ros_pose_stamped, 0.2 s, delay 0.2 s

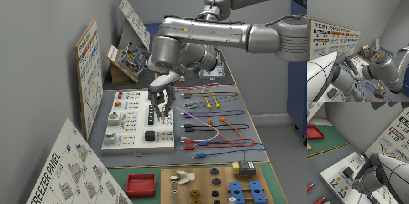R 691 208 100, 0 1 -100, 97 26 0, 0, tips 17 40 134, 17 62 136, 7 49 68, -11 47 60. L 642 267 273, -52 -64 -57, -78 63 0, 13, tips 16 -30 122, 18 -71 124, 6 -47 80, -11 -43 71. Base. Camera 664 1831 734, 3 -94 -34, -100 -2 -5
right_pose: {position: {x: 0.6906, y: 0.2076, z: 0.0995}, orientation: {x: -0.610, y: -0.793, z: -0.006, w: 0.004}}
right_gripper: {position: 0.0000}
right_thumb: {thumb_x: 0.0169, thumb_y: 0.0403, thumb_z: 0.1341}
right_index: {index_x: 0.0171, index_y: 0.0615, index_z: 0.1360}
right_middle: {middle_x: 0.0071, middle_y: 0.0487, middle_z: 0.0676}
right_ring: {ring_x: -0.0109, ring_y: 0.0469, ring_z: 0.0603}
left_pose: {position: {x: 0.6417, y: 0.2665, z: 0.2735}, orientation: {x: 0.379, y: -0.801, z: 0.200, w: 0.418}}
left_gripper: {position: 0.0126}
left_thumb: {thumb_x: 0.0164, thumb_y: -0.0302, thumb_z: 0.1218}
left_index: {index_x: 0.0178, index_y: -0.0714, index_z: 0.1236}
left_middle: {middle_x: 0.0064, middle_y: -0.0467, middle_z: 0.0798}
left_ring: {ring_x: -0.0108, ring_y: -0.0434, ring_z: 0.0710}
base: {forward: 0.0000, left: 0.0000, turn_left: 0.000}

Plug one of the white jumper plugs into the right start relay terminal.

right_pose: {position: {x: 0.6928, y: 0.2081, z: 0.0795}, orientation: {x: -0.609, y: -0.794, z: 0.003, w: 0.000}}
right_thumb: {thumb_x: 0.0218, thumb_y: 0.0779, thumb_z: 0.1152}
right_index: {index_x: 0.0254, index_y: 0.0232, index_z: 0.1148}
right_middle: {middle_x: 0.0071, middle_y: 0.0486, middle_z: 0.0674}
right_ring: {ring_x: -0.0108, ring_y: 0.0470, ring_z: 0.0603}
left_pose: {position: {x: 0.6410, y: 0.2683, z: 0.2703}, orientation: {x: 0.378, y: -0.801, z: 0.200, w: 0.419}}
left_gripper: {position: 0.0128}
left_index: {index_x: 0.0178, index_y: -0.0708, index_z: 0.1235}
left_middle: {middle_x: 0.0062, middle_y: -0.0469, middle_z: 0.0794}
left_ring: {ring_x: -0.0109, ring_y: -0.0434, ring_z: 0.0711}
base: {forward: 0.0000, left: 0.0001, turn_left: 0.000}
